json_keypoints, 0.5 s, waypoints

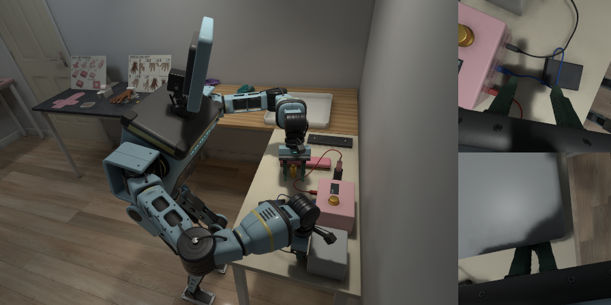R 587 -214 842, 0 0 -100, 0 -100 0, 11. L 524 23 953, 6 -34 -94, -98 -18 0, 50. Base. Camera 643 -763 1649, -35 74 -58, 93 35 -11
{"right": {"points": [587.4, -214.2, 961.8, 586.8, -198.1, 841.9, 586.9, -229.2, 841.8]}, "left": {"points": [516.0, 63.9, 1065.7, 489.3, 17.0, 953.0, 558.2, 29.8, 953.1]}, "base": [0.0, 0.0, 0.000]}

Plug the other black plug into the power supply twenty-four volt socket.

{"right": {"points": [591.0, -214.8, 961.8, 590.5, -204.3, 841.9, 590.5, -224.6, 841.8]}, "left": {"points": [516.1, 64.0, 1065.7, 489.3, 17.1, 953.0, 558.3, 29.9, 953.1]}, "base": [-0.1, 0.0, 0.000]}
